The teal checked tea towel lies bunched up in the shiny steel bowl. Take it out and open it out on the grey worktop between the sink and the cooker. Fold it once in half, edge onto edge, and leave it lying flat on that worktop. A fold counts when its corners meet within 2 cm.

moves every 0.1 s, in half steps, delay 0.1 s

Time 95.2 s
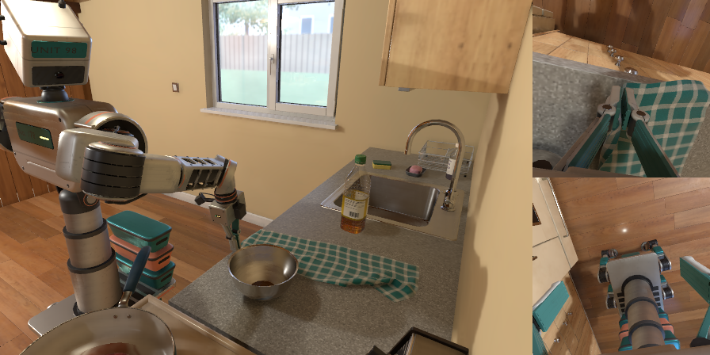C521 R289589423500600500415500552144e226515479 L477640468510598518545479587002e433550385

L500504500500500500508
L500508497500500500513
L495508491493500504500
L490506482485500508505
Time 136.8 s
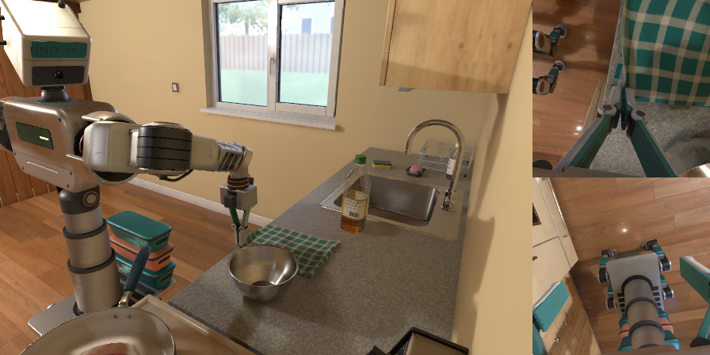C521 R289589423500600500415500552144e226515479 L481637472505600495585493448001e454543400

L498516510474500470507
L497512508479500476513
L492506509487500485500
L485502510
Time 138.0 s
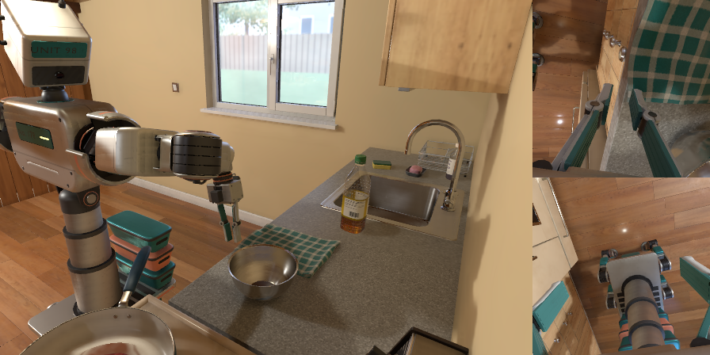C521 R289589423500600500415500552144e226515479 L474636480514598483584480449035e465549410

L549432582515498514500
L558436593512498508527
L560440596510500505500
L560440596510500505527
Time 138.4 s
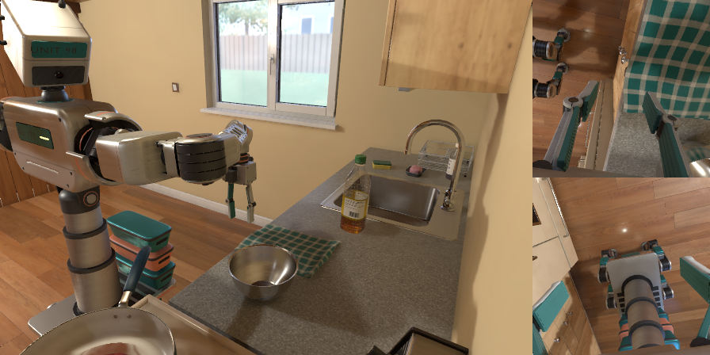C521 R289589423500600500415500552144e226515479 L481623493503600493585494448073e468553414

L562442597508500503500
L559444592508500503500
L541462565507500502500
L521480532
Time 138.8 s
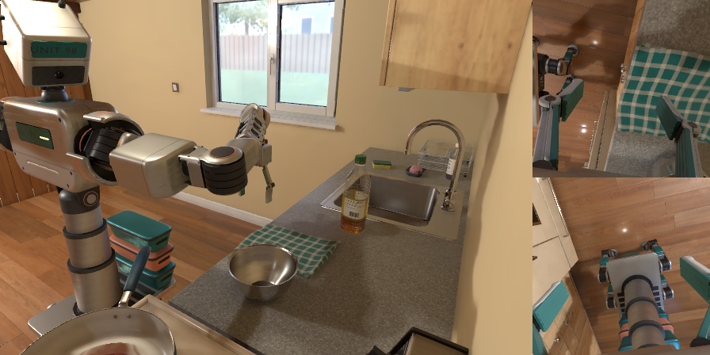C521 R289589423500600500415500552144e226515479 L491613509500600498585499448100e478565429

hold
hold
hold
L520508483499522498500
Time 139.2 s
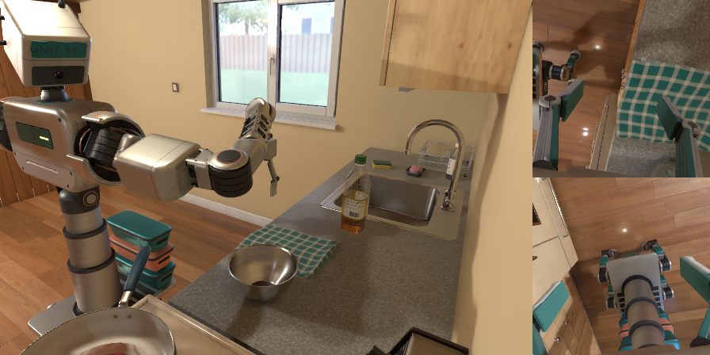C521 R289589423500600500415500552144e226515479 L494610513499600500585501448100e480567433

L536512463499546498500
L550516448500564500500
L553516445502568499500
L553518445500568500500
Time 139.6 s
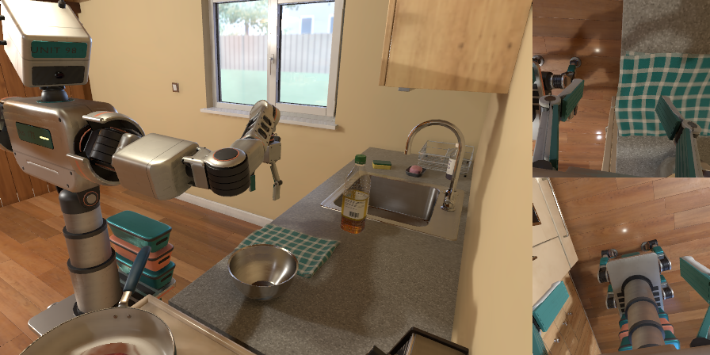C521 R289589423500600500415500552144e226515479 L499612508500600500572500431100e478565429

L553516445500568500497
L555516444500568500500
L553516445500568500500
L553518445499568498500
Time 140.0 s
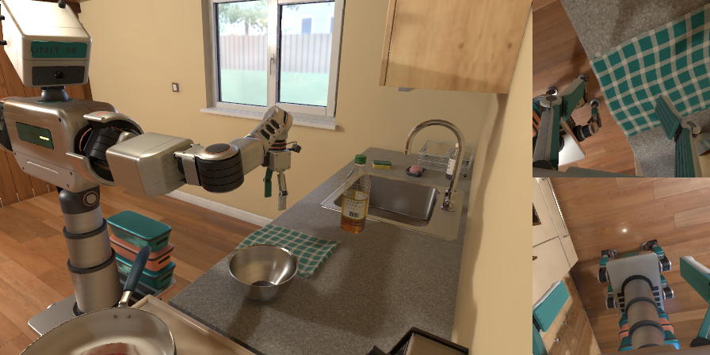C521 R289589423500600500415500552144e226515479 L508615499499600500538500407097e475560422

L553516445499568498500
L553518445499568498500
L553516445500568497500
L552518447502568499500
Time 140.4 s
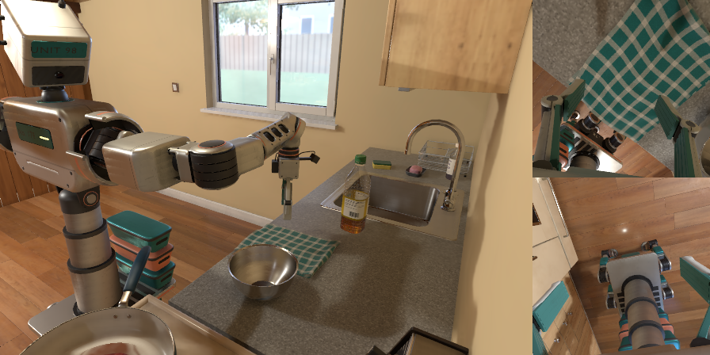C521 R289589423500600500415500552144e226515479 L518618489499600500497500400097e472557419

L550522445502566499500
L553532442499556498500
L558542439499544498500
L562558435499526498500
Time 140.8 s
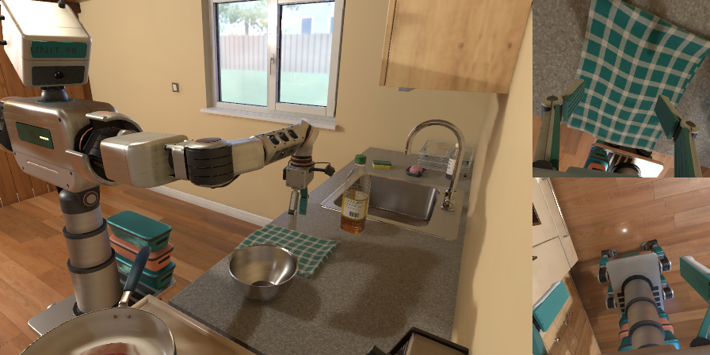C521 R289589423500600500415500552144e226515479 L527622480500600500458500409097e471555417

L562572432
L555580438
L544576450
L529564469
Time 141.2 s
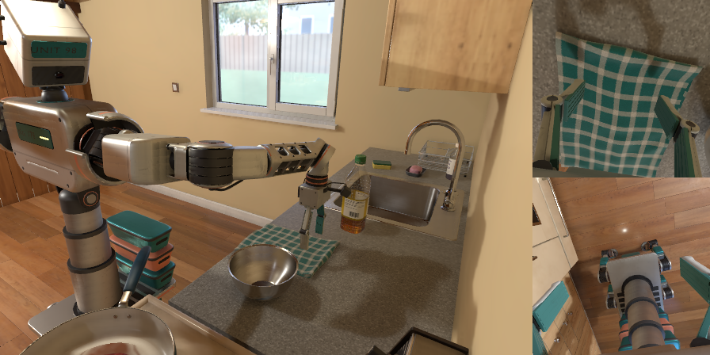C521 R289589423500600500415500552144e226515479 L537633468499600500448500415097e472557417

L515552484
L515536490
L522522486
L531510481500500500497
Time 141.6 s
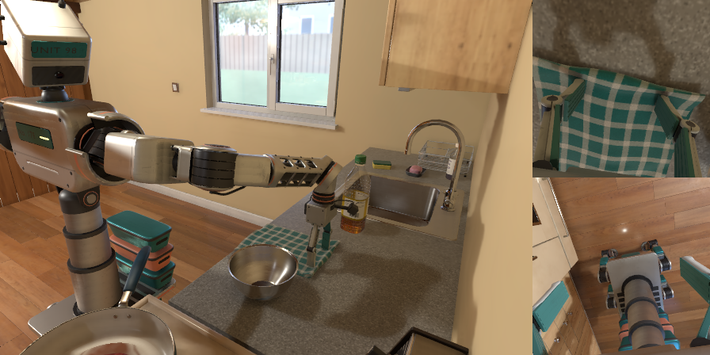C521 R289589423500600500415500552144e226515479 L542643464500600500448500415097e473559419

L534500478500500500508
L529468482
L518436490
L507436496
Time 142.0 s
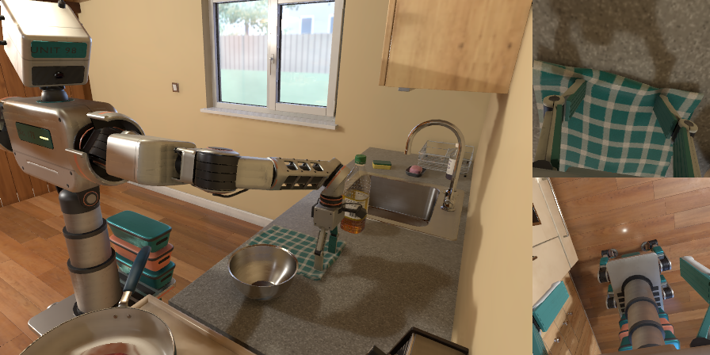C521 R289589423500600500415500552144e226515479 L547643460500600500448500415095e474561421

hold
hold
L503500500
hold
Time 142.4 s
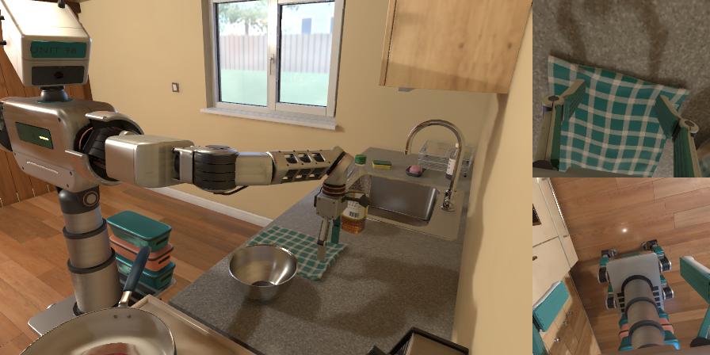C521 R289589423500600500415500552144e226515479 L548635460500600500448500415095e474560421

hold
hold
hold
L490456506500500500516
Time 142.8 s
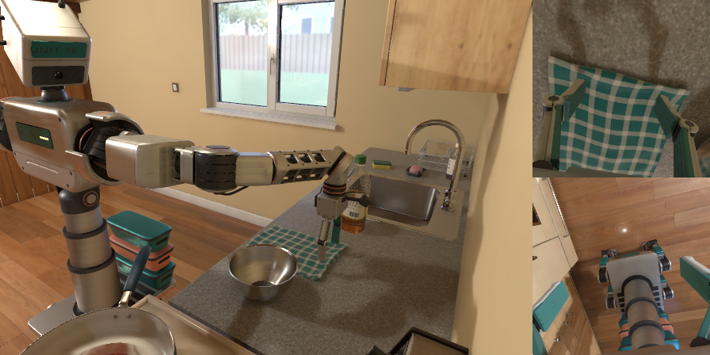C521 R289589423500600500415500552144e226515479 L548634460500600500448500415096e474560421

L476412515500500500529
L457384524
L443388532500500500531
L424406543
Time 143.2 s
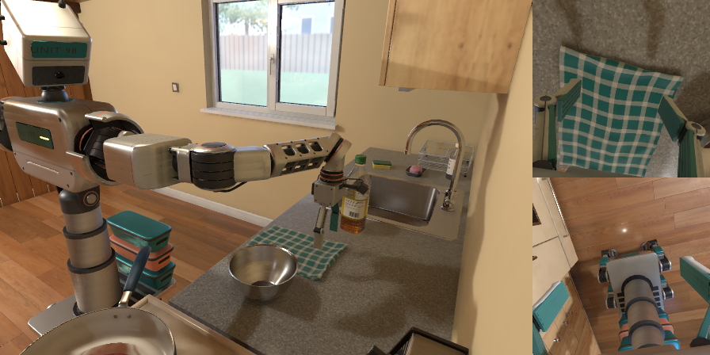C521 R289589423500600500415500552144e226515479 L544623462501600500448500415118e472558418

L410422552500500503505
L399434557
L396440560500500503505e481468482
L393442560e484464488
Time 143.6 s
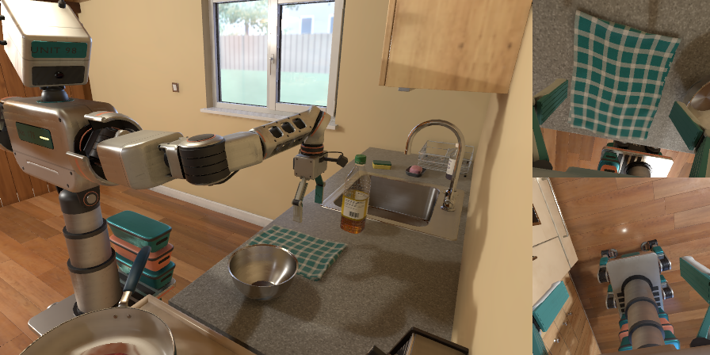C521 R289589423500600500415500552144e226515479 L530608471501600500448501415134e468552413

L393444560500500503504e489470494
L393444563
L399446557
L429464541
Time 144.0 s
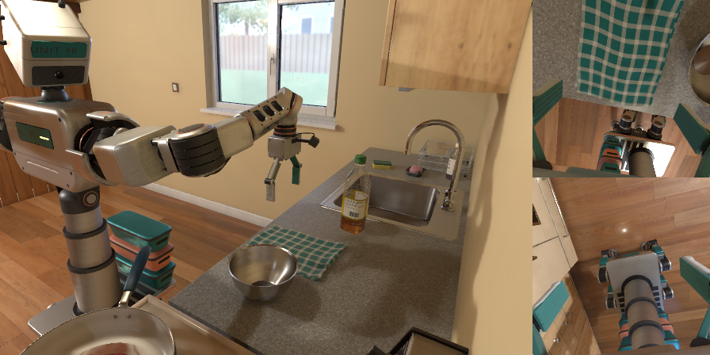C521 R289589423500600500415500552144e226515479 L512597481501600500448501415143e466547411

L462482520
hold
hold
hold
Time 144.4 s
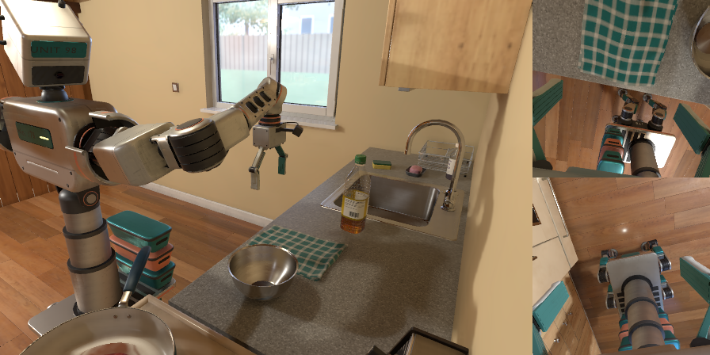C521 R289589423500600500415500552144e226515479 L502593486501600500448500415143e466545412

hold
hold
hold
hold
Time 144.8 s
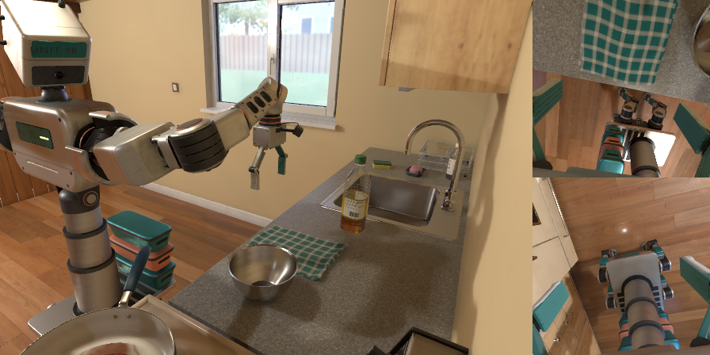C521 R289589423500600500415500552144e226515479 L502593486500600500448500415143e466545412

hold
hold
hold
hold
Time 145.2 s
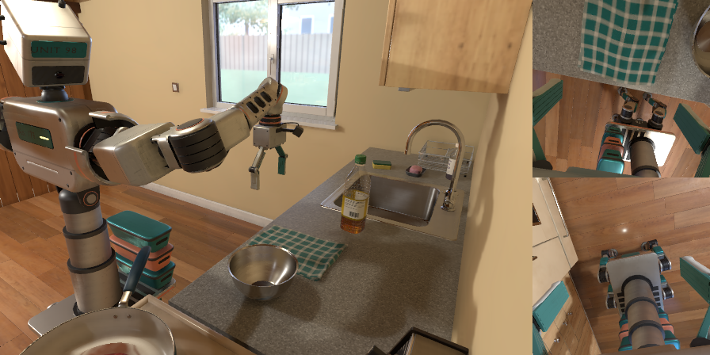C521 R289589423500600500415500552144e226515479 L502593486500600500448500415143e466545412

done
